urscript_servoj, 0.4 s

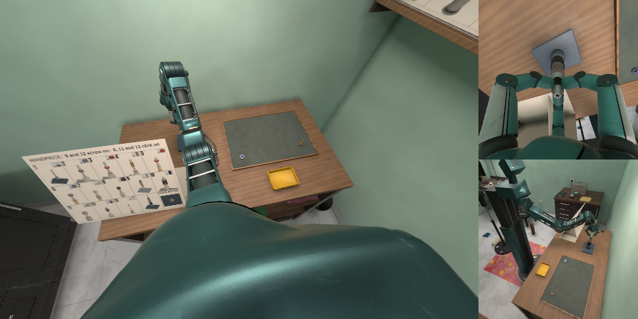R joints 1 54 75 18 -93 157, 668 24 983, 0 -1 -100, -88 -47 0, 15, tips 0 -17 136, 13 7 136, -13 8 136. Torso joints 614. Base. Camera 98 -24 1493, 48 -19 -86, -36 -93 0
servoj([0.0152, 0.9467, 1.3096, 0.3137, -1.6193, 2.7488])
rq_move(230)
set_thumb([0.000, -0.017, 0.136])
set_index([0.013, 0.007, 0.136])
set_middle([-0.013, 0.008, 0.136])
set_torso([0.614])
set_base([0.000, 0.000, 0.0000])

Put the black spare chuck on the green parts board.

servoj([0.0798, 1.1318, 0.8957, 0.7315, -1.8604, 1.9317])
rq_move(255)
set_thumb([0.000, -0.005, 0.129])
set_index([0.000, 0.000, 0.124])
set_middle([0.000, 0.000, 0.126])
set_base([0.000, 0.000, -0.0002])
